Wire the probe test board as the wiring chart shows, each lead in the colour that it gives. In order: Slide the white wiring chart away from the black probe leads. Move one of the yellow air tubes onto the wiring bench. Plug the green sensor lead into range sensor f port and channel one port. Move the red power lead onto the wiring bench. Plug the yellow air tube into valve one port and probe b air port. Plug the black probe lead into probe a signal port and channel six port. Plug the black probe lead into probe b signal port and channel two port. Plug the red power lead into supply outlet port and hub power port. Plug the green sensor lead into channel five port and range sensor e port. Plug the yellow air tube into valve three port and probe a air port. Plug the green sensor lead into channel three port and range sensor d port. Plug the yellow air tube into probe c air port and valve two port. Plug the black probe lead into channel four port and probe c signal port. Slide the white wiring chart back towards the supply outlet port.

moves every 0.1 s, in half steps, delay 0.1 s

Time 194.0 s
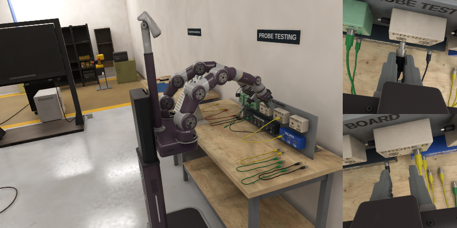C521 R644650627552584516530500405028e555581587 L633650667552584516530500405013e536580655

L496498500
L498512500
L502532500
L506552500
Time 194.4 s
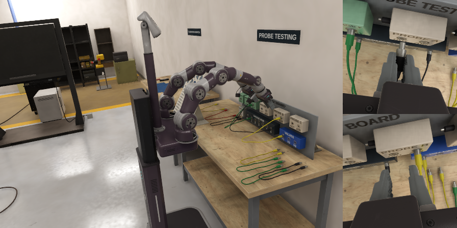C521 R644650627552584516530500405028e555581587 L632651667552584516530500405013e536581655

L506566500
L508558500
L510540502
L512518503
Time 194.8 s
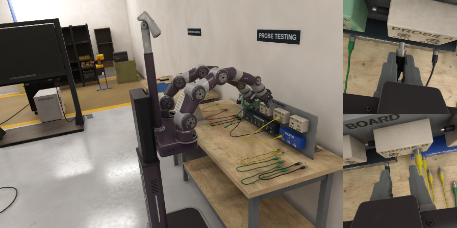C521 R644650627552584516530500404028e555581588 L634665667552584516530500405013e541587655

L514504503
L514498505
L514498505
L510496504
